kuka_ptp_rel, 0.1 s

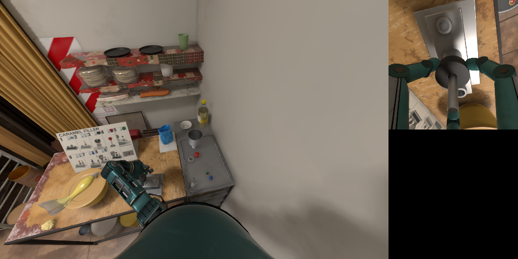R joints -53 27 74 -40 -98 -97, 408 315 969, 0 0 -100, -80 60 0, 46, tips 0 -32 152, 26 15 152, -28 16 152. Torso joints 840. Base. Head 0 48. Camera 109 1 1733, 67 0 -74, 0 -100 0

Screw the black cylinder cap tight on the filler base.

PTP_REL {A1 0.54, A2 2.41, A3 -4.20, A4 1.52, A5 -4.69, A6 8.84}
GRIP(31.3)
SET_thumb({thumb_x 0.0, thumb_y -5.0, thumb_z 2.5})
SET_index({index_x 5.4, index_y 3.7, index_z 3.5})
SET_middle({middle_x -5.2, middle_y 3.5, middle_z 3.6})
